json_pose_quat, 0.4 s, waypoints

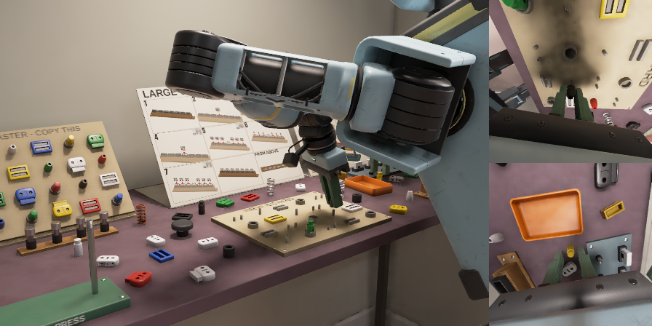R 362 -248 41, 0 0 -100, 98 -21 0, 28. L 307 75 46, -13 -26 -96, 89 -45 0, 16. Base. Camera -251 1017 397, 63 -73 -24, -76 -65 0
{"right": {"position": [0.362, -0.248, 0.041], "rotation": [0.000, 0.778, 0.628, -0.001], "gripper": 0.028}, "left": {"position": [0.307, 0.075, 0.046], "rotation": [0.077, 0.844, 0.517, -0.124], "gripper": 0.016}, "base": [0.000, 0.000, 0.000]}

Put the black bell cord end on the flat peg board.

{"right": {"position": [0.361, -0.249, 0.025], "rotation": [0.000, 0.778, 0.628, 0.000]}, "left": {"position": [0.307, 0.076, 0.032], "gripper": 0.009}}
